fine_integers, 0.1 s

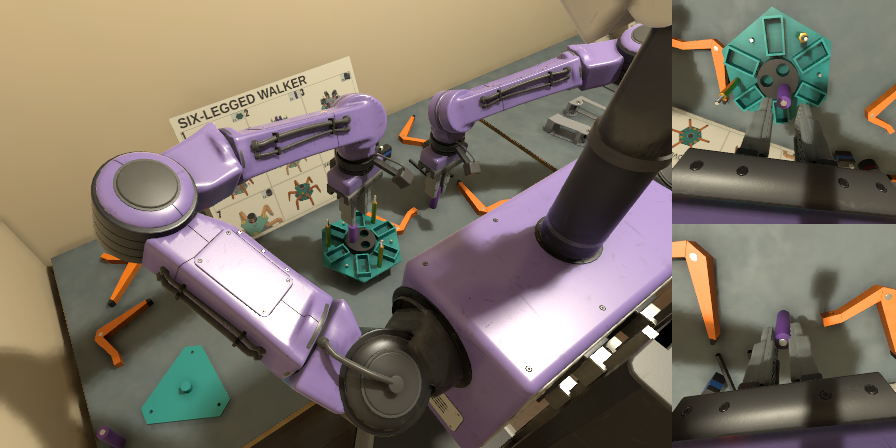R 399 -199 58, 0 0 -100, -5 100 0, 17. L 377 48 155, 0 -1 -100, -25 97 -1, 27. Base. Camera -47 360 745, 54 -35 -77, -56 -83 -2
39898,-19858,5781,737,-31372,49,1658,37654,4757,15454,-3931,31141,-119,2672,0,0,0

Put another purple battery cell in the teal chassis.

39879,-19837,5546,747,-31373,-13,828,37696,4735,15423,-3931,31165,-101,2672,1,-1,-1
